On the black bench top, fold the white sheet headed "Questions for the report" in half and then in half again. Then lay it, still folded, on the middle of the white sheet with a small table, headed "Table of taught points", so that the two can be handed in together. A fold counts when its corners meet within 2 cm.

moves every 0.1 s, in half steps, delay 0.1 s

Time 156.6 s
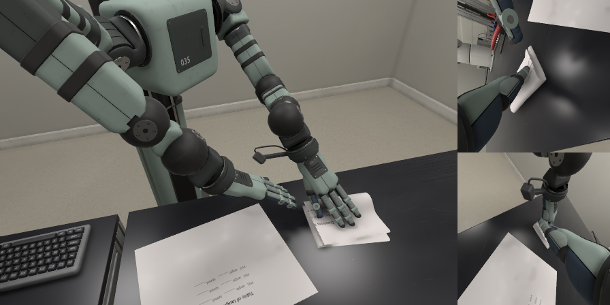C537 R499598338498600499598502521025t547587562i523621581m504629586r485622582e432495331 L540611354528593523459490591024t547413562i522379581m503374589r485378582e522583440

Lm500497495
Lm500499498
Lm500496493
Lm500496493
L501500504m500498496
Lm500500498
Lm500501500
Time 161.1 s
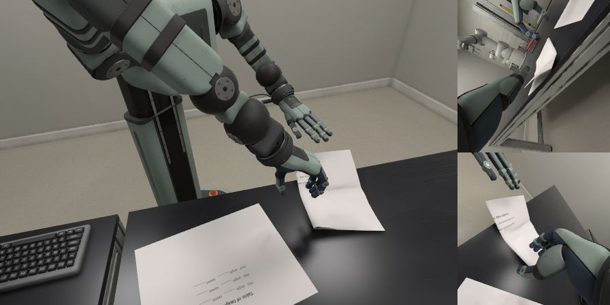C537 R526591345499600501599501514042t513512605i517566605m504568605r490566602e455492338 L539603402529593478462532587025t547413562i522379581m504371585r485378582e533585507

R548492515t500505500m500495500r500496500 L501508527
R530492511501502498500t500501500i501500500m500499500
Rt500502500i500499500m500499500
R502498501t500501500m500499500
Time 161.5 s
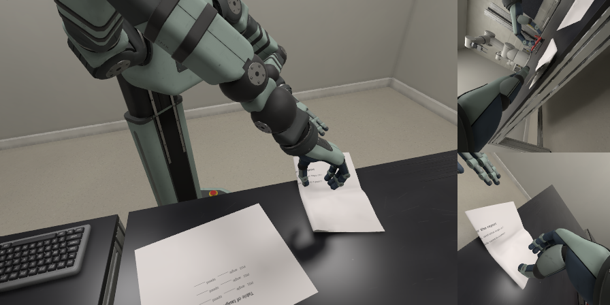C537 R535590348500600501599500512034t513516605i518562605m504563605r490561602e460492341 L539604407529592473462537585025t547413562i522379581m504371585r485378582e535582511

Ri500499500m500499500
Rt500503500i500499500m500499500 L498500501
Rt500501500i501500500
Rt500501500m500499500
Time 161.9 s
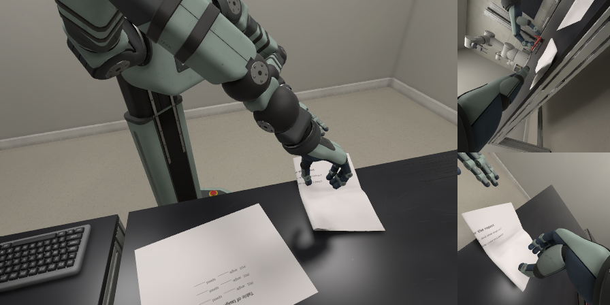C537 R535590348500600501599500512030t513518605i518560605m504561605r490561602e460492341 L539604407529592473462537585025t547413562i522379581m504371585r485378582e535582511

R496500499 L496500499
L494500498
Ri499500500
hold
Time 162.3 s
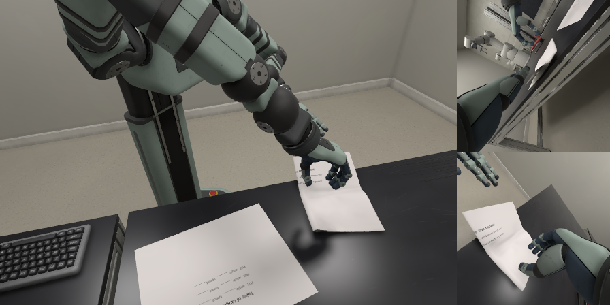C537 R535590348500600501599500512030t513518605i518561605m504561605r490561602e460493340 L539605406529592473462536585025t547413562i522379581m504371585r485378582e534582511

R498498501
hold
Rt508504500i501507501m500502501
Rt529517496i502523499m500514503r499508501
Rt542535484i503544489m500537500r498520501
Rt535548470i504549478m500552489r497546491
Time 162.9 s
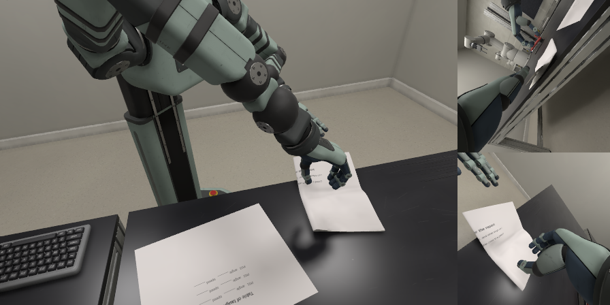C537 R535590348500600501599500512033t531526604i519576606m504569608r489566603e460493340 L539605406529592473462536585025t547413562i522379581m504371585r485378582e534582511

Rt508553462i503533481m500551478r497545485
Rt491540470r498533483
Rt490521483i501505495
Rt494507495i501504495m500505495r499508493
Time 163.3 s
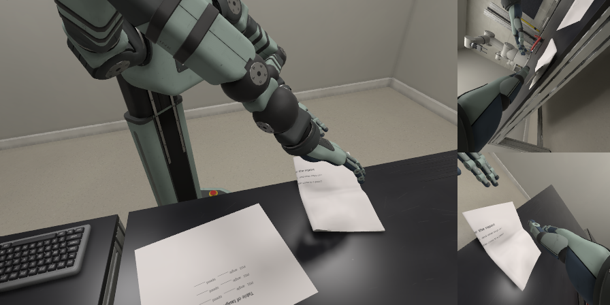C537 R535590348500600501599500512025t552583564i522617586m503626589r486614589e460493340 L539605406529592473462536585025t547413562i522379581m504371585r485378582e534582511

R498500501t496502500r500505495
R489504503498502499500r500504496 L502506501498504499500
R478512504494504500500i500501499 L506516502498508499500
R465520505490506499500e491504493 L513532504500512500500
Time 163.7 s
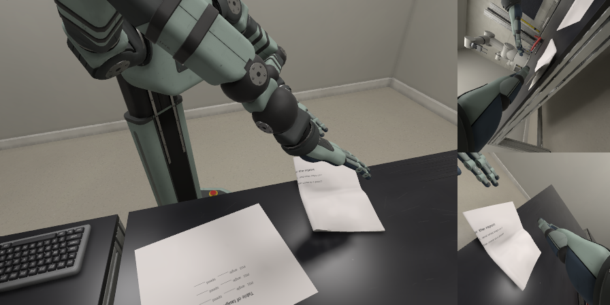C537 R534591348500600500599500511025t547587563i523620581m503629586r485621582e460492340 L539605406529592472464537585025t547413562i522379581m504371585r485378582e536580513

R454530508489506501500t501500500e493504494 L517546505500518500500
R447534510487506501500e495504495 L522554504500522500500
R445534510485506500500e499504496 L522556504500522500500
R443534509487506501500e501506496 L520552502499520502500
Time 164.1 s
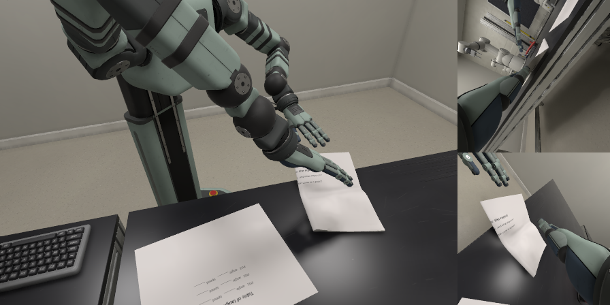C537 R524597349500600491600501507025t548587562i523621581m503629586r485622582e458493339 L543615407525592469475537590025t547413562i522379581m504371585r485378582e539574516

R445534510487506501500t499501500e505510495 L518544497498518501500
R450536509487506501500 L511530484498512499500
R456534509489506501500 L503518474
R470534504494504500500 L501510467
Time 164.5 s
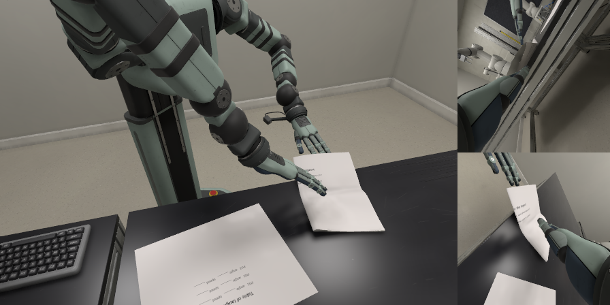C537 R514604351499598482600502502025t547587562i523621581m503629586r485622582e460496338 L547623405521592466485538591025t547413562i522379581m504371585r485378582e540575514

R485532502496502501500 L499506466500500500500
R498528501 L499504473
R503524503 L499502483
R502518501 L498500491
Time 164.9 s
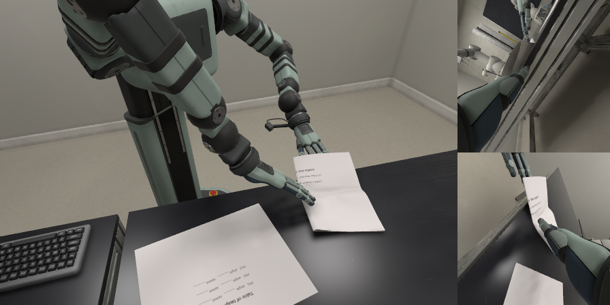C537 R511611351498598480600502501025t547587562i523621581m503629586r485622582e463501337 L547625398521592466485538591025t547413562i522379581m504371585r485378582e540578509

R499514502
R498510499
R498508501
hold
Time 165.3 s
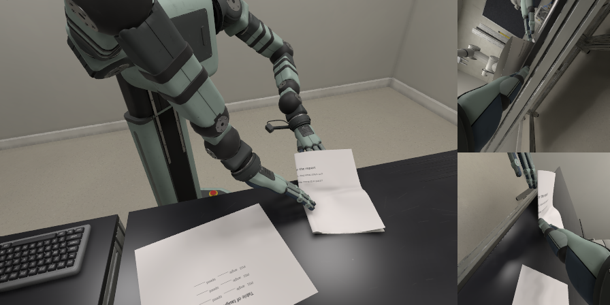C537 R512614351498598480600502501025t547587562i523621581m503629585r485622582e464503337 L547625398521592466485538591025t547413562i522379581m504371585r485378582e540578508

hold
hold
Ri500499501m501498502
hold
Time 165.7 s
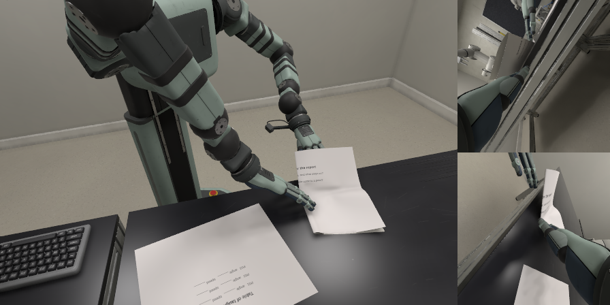C537 R512614351499598480600502501025t547587562i522621581m503630584r485622582e464503336 L547625398521592466485538591025t547413562i522379581m504371585r485378582e540578508

hold
hold
Ri500499501m501498502
hold
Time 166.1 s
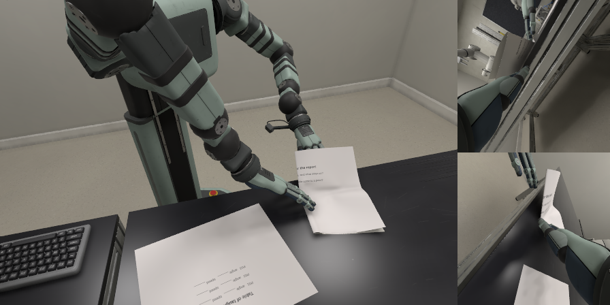C537 R512614351499598480600502501025t547587562i522621581m503629585r485622582e464503336 L547625398521592466485538591025t547413562i522379581m504371585r485378582e540578508

Rm502498503
hold
R500502500 L500490500502500501500
R500504500 L500480500
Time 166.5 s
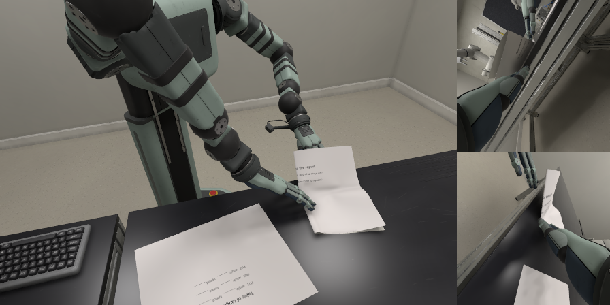C537 R512614351499598480600502501025t547587562i522621581m503630585r485622582e464503336 L547625398521592466485537591025t547413562i522379581m504371585r485378582e541578508

Ri500499501m501497503 L501464498504500499500e512490495
L500452494508500500500e518486488
R498502499501500502500 L499444487508498500500
Ri500499501 L499444481506498500500
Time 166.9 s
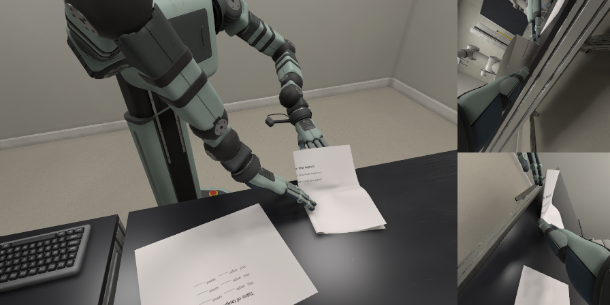C537 R512614351499598480600501501025t547587562i522620581m504629585r485622582e464504336 L547617397521593470484533593025t547413562i522379581m504371585r485378582e544575506

Rm501497504 L499446473509500498500
L499448466511500499500
Rm501496504 L500452463513500499500e530484423
L499458458513500499500
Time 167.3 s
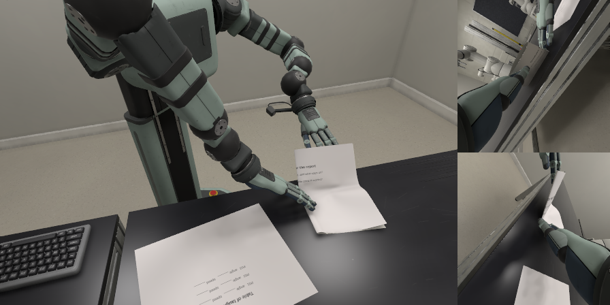C537 R512614351499598480600501501025t547587562i522620581m504630585r485622582e464504336 L547607391522595476484528595025t547413562i522379581m504371585r485378582e550571494

Ri500500501 L498464454515498500500
L498470448516498500500
L497480445517500499500
Ri501500500 L497486443518500497500
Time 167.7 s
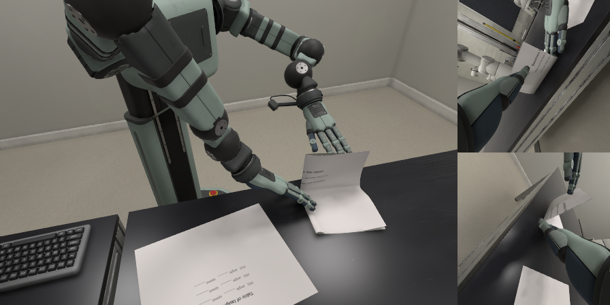C537 R512614351499598480600501501025t547587562i522621581m504629585r485622582e464504336 L547600381522597486483517597025t547413562i522379581m504371585r485378582e554566474

Ri500501499 L497494443521500493500e489474397
Rm501496505 L497504443521500491500e484470402
L495514445519500491500e484464415
L497522451517500492500e481466428
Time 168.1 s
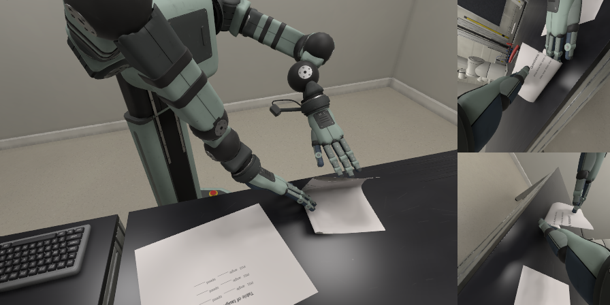C537 R512614351499598480600501501025t547587562i523622580m504630585r485622582e464504336 L547600370527596501484504599025t547413562i522379581m504371585r485378582e552559454

R498502501m501495505 L499530460516500494500e477482442
Rm501495505 L500532471512500495500
L499528481507500496500
L497524487507500496500
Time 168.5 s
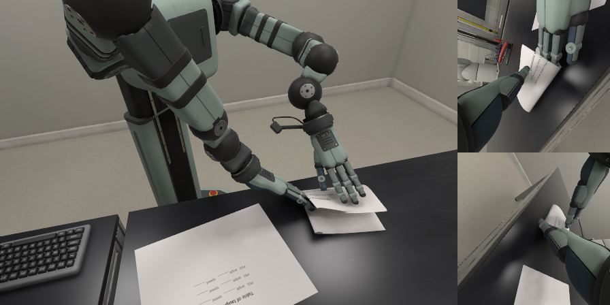C537 R512614351499598480600501501025t547587562i522622580m504629585r485622582e464504336 L548606362531595511483494598025t547413562i522379581m504371585r485378582e548557444

Rm500495506 L498522493
L499520496504500499500
Rm500494506 L500516500504500499500
L498510499
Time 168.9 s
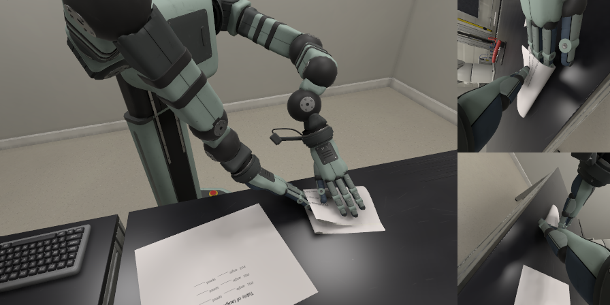C537 R512614351499598480600501501025t547587562i522622580m504629585r485622582e464504336 L548610360532594515483490598025t547413562i522379581m504371585r485378582e546557441

L498506499
hold
L499500502
hold
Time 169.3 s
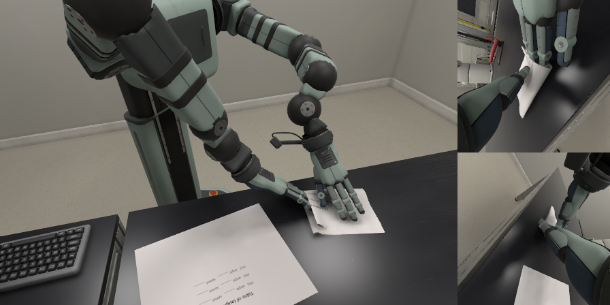C537 R512614351499598480600501501025t547587562i522622580m504629585r485622582e464504336 L548612360532593515483490598025t547413562i522379581m504371585r485378582e545557441

hold
hold
Rm501494506
L501498502
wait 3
Rm501495507 Lt499500500
L499500502
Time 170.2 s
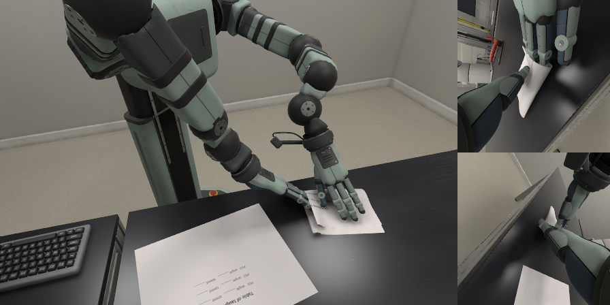C537 R512614351499598480600501501025t547587562i522622580m504629585r485622582e464504336 L548612360532593515483490598025t547413562i522379581m504371585r485378582e546557441

L498500499501502498500
Rm501495505 L499502498501504498500
Rm501496504 L499500496500506500500t499499500
Rm501496504 L502500494500506500500
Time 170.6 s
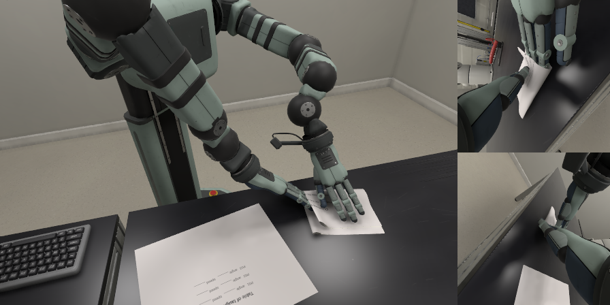C537 R512614351500598480600501501025t547587562i522622580m504629586r485622582e463504336 L548612359533593514485490598025t546413562i522379581m504371585r485378582e546557441

Rm501494506 L502500494500506500500t501500500i501501500
L500500494500506500500
L499500496
L499498498500504500500
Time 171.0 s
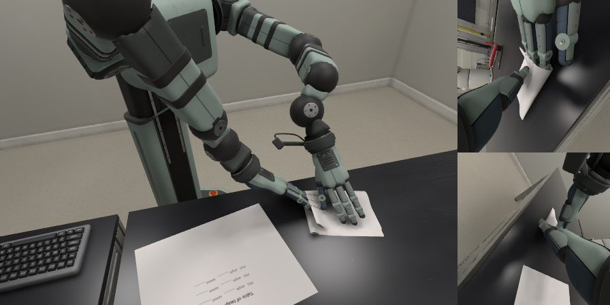C537 R512614351500598480600501501025t547587562i522622580m504629586r485622582e464504336 L548612358534593513489490599024t546412562i522380581m504371585r485378582e546556441

hold
Rm501495505 Li501500501
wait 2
L499500502
hold
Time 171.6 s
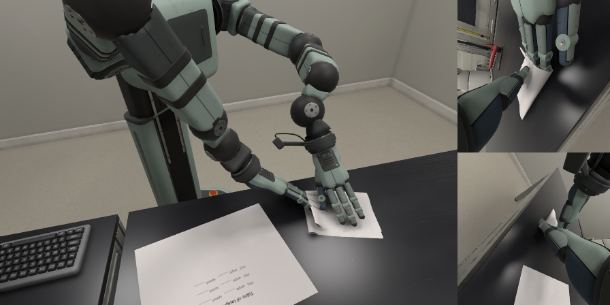C537 R512614351499598480600501501025t547587562i522622580m504629586r485622582e464504336 L548612357534593512490490599024t546413562i523380582m504371585r485378582e546556441

L499502502
L499506502
hold
R496500501 Li500501500
R494498500
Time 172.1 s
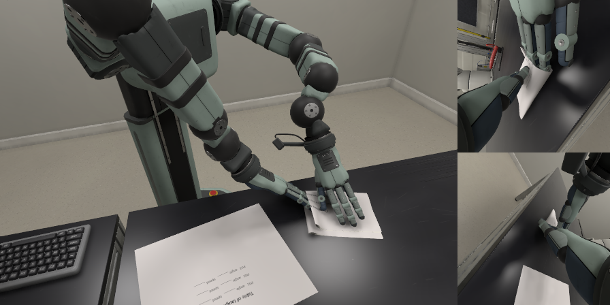C537 R512614351499598480600501501025t547587562i522622580m503629586r485621582e464503336 L548612357534593512490491599024t546412562i523379581m504371585r485378582e546556441

R490496499 Li500501501
R483496501m502495505 Lt501500501
R474496503m502496504
R468496503
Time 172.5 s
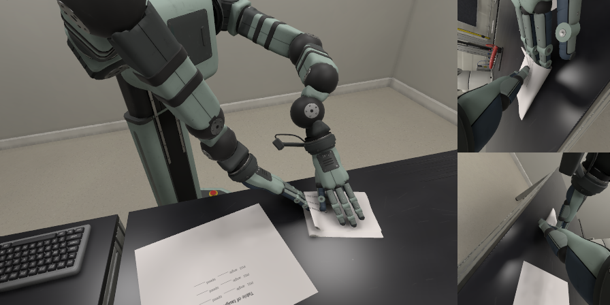C537 R509613351498598480600502501024t547587562i522622580m504627588r485622582e461502335 L548612357534593512491491599025t547413562i522379580m504371585r485378582e546556441

R466494503m501498503 Lt501500500
R471488506498502501500m500499502 Lt499500500i501502502
R480480513491506502500m499502498 Lt499500500i501502503
R490470520487510503500m499503496
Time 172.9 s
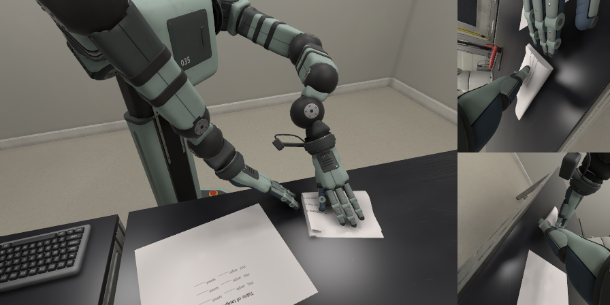C537 R503611352497598478600502499024t547587562i522622580m505626590r485622582e459500336 L548612357534593512490491599025t547413563i522379580m504371585r485378582e546556441

R502464523484514504500m499503496 Lt500499500
R514468518485512502500 Li501503503
R526478509489508501500 Lt499500500
R532492503 Lt500501500i501503503
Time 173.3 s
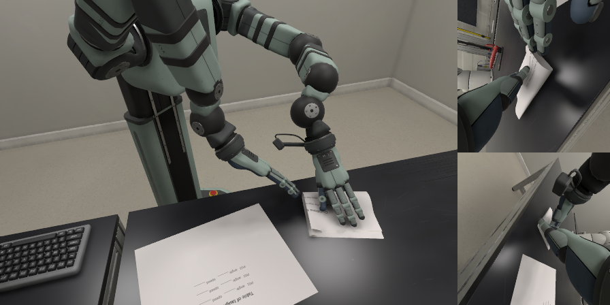C537 R505605355494595469599503491025t547587562i522622580m504628586r486622582e472492350 L548612357534593512490491599025t547413562i522379580m504371585r485378582e546556441

R532504498 Lt500500501
R526514497 Lt501500500
R517524499
R510528501
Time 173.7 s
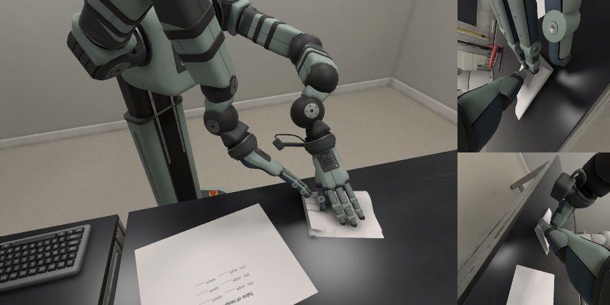C537 R511608354493595469599504490025t547587562i522622580m504629586r486622582e475494352 L548612357534593512490491599025t547413563i522379581m504371585r485378582e546556441

R504526501 Li502503504
R501520502
R499518502
R499516502 Li502503503
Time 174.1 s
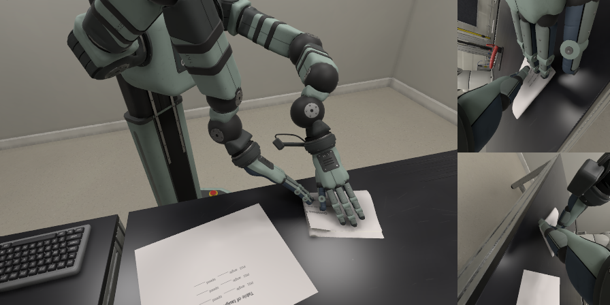C537 R511613354494595469599504490025t547587562i523622580m504629586r486622582e478499351 L548612357534593512490491599025t547413562i522379581m504371585r485378582e546556441

R500514500 L499504502i502502502
R498510501 Li502503502
Li501504503
Ri501498502
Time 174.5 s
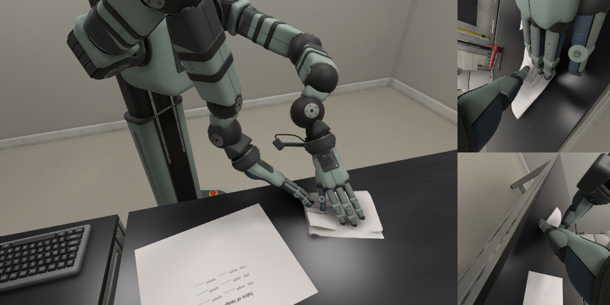C537 R511614354495595469599502490026t547587562i522623578m503629585r486622582e479501351 L548612357534593512490491599025t547413562i522379581m504371585r485378582e546556441

Ri502497502
Ri502497503
Ri502495504 Li502504505
Ri502495505m500499502
R498504501i502495505
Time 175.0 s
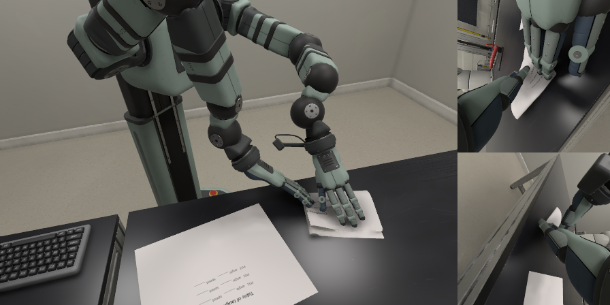C537 R511614354495595469599502490025t547587562i522622579m504630585r486622582e479501351 L548612357534593512490491599025t547413562i522380581m504371585r485378582e546556441

R498506501i502494506
R498508501i502494507 L499502504
Ri502493507m501498502 L499500504
Ri502493508 L501494504
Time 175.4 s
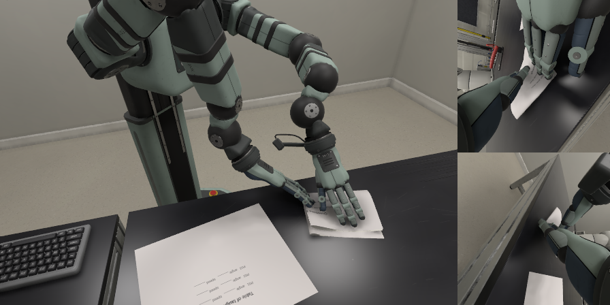C537 R512614354496595469599501490025t547587562i522621579m503630585r486622582e479501350 L548612357534593512490491599024t547413562i522380582m504371585r485378582e546556441

L501488504e495500495
Ri503493508 L501478504i501502503
Ri503494507 L500470506i500499499
L502460509i499497497
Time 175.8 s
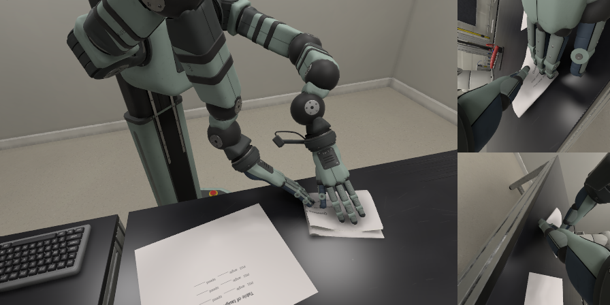C537 R512614354497595469600500490025t547587562i522621581m503629586r486622582e479501350 L548609358534593513490490599023t547413562i524382585m504371585r485378582e546555441

Ri503494507 L502458515
L500460521502500501500i499497497
L499462527504498499500i499497497e513470504
Ri504493507 L495466532509496498500e511458497
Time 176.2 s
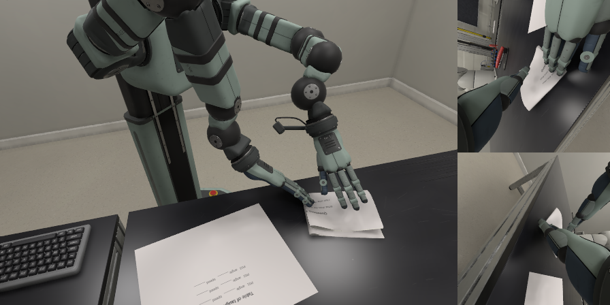C537 R512614354497595469600500490025t547587562i522621581m504629586r486622582e479501350 L548601361534593513490489599024t547413562i523380583m504371585r485378582e548550442

L490472535513494497500i500498498e502456486
Rm501499500 L484478535515494498500e500446484
L484484535515494498500e500438485
L488496536511496497500e502444494
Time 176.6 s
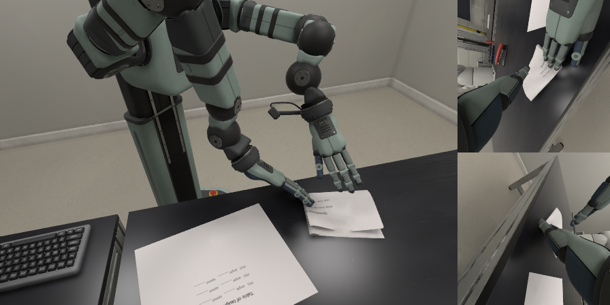C537 R512614354497595469600500490024t547587562i522621581m504628586r486622582e479501350 L546596368535591523486481597025t547413562i523378580m504371585r485378582e549539439

L490510537507498498500e509464507
Ri504493507m500499501 L493520533i500501501e513482514
L495518524e511492513
Ri504493508m500499502 L496512515e506500508
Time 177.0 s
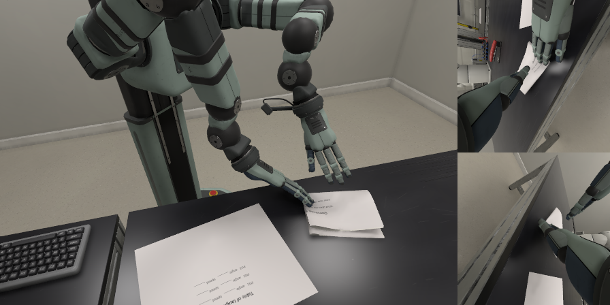C537 R512614354497595469600500490024t547587562i522621581m504628585r486622582e479501350 L544598376536589527484477596025t547413562i523379581m504371585r485378582e551534441

L496506507e503500503
Rm500500501 L499502504
Ri505494507
Ri505494506
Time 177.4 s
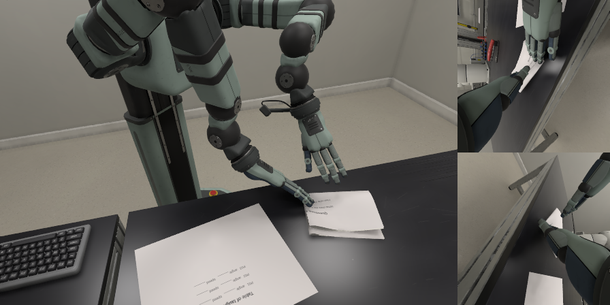C537 R512614354497595469600500490025t547587562i522621581m504629586r486622582e479501350 L544599377536589527484477596025t547413562i522379581m504371585r485378582e551534442

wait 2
Ri505494506 L500500500
Ri505494505m500500499
Ri505494505
Ri505495504 L500500500
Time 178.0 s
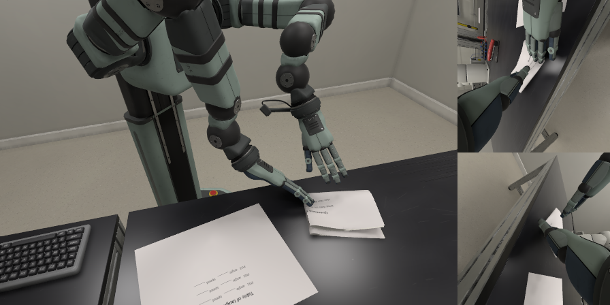C537 R512614354497595469600500490024t547587562i522620582m504628586r486622582e479501350 L544599377535589527484477596025t547413562i522379581m504371585r485378582e551534442

Ri505495503
hold
Ri506497501
Ri505494504
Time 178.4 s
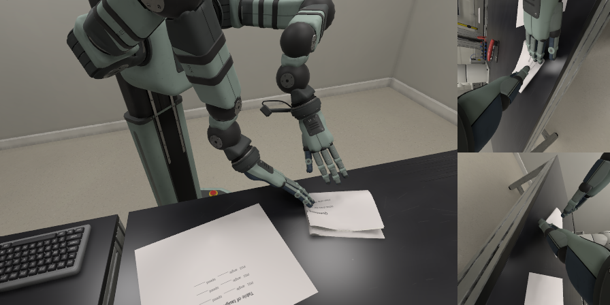C537 R512615354496595469599500490025t547587562i523621579m504629585r486622582e479502350 L544599377535589527484477596025t547413562i522379581m504371585r485378582e551534442

Ri505493506m499500501
Ri505494506
Ri504495505m499499502
R495504503500500508500i504495506 L498508501499500502500
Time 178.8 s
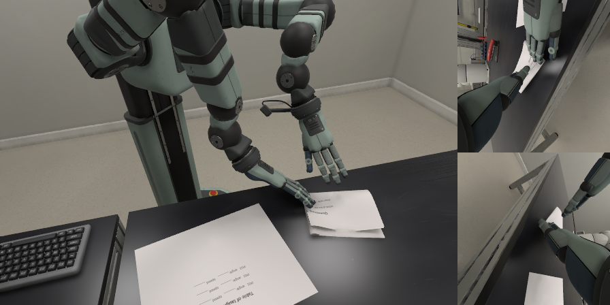C537 R512615354496595469599501490026t547587562i523621578m504630584r486622582e479502350 L544599377535589527484477596025t547413562i522379581m504371585r485378582e551534442

R495500503i504495507 L496518499499500504500e503506503
R495500503500500508500i504494508m500498503 L495528496498498506500e502504501
Ri503492509 L495532496496498505500e500498500
Rm500498502 L495532496e499500498
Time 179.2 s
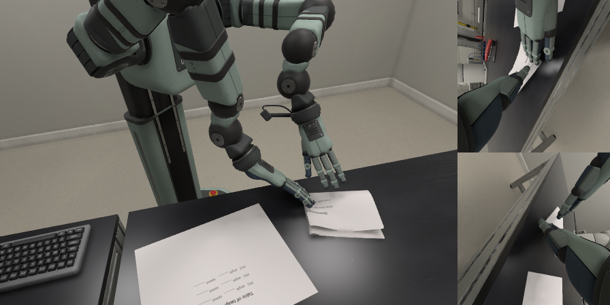C537 R512614354494595469599503489025t547587562i524622580m503629585r486622582e479500351 L543604376532591526484478596025t547413562i522379581m504371585r485378582e551534442

Ri503492509m500499500 L496528499499500502500e499498496
R496506501500498506500 L498524501499500502500
Ri502492508m500499501 L498522501
Rm500500501 L499514502
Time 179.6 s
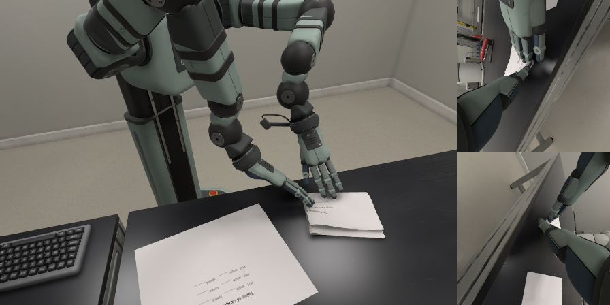C537 R512614354495595469599502490025t547587562i523621581m503628586r486622582e479500351 L543610376531591526484478596025t547413562i522379581m504371585r485378582e551535441

Ri502491508m501500500 L499504502
L502490501i501501501m500500501
Rm500500499 L506472500i501502502
L519466499
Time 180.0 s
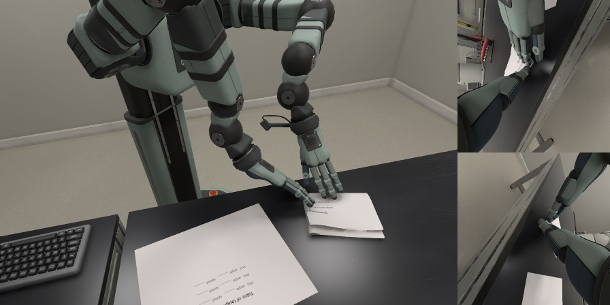C537 R512614354495595469599502490024t547587562i523621581m504629585r486622582e479500351 L543608375531592526485478596025t547413562i523380581m504371585r485378582e551533442

L536472498
L549482497i500499499
L555488497i500499499
Ri502492509 L544502498
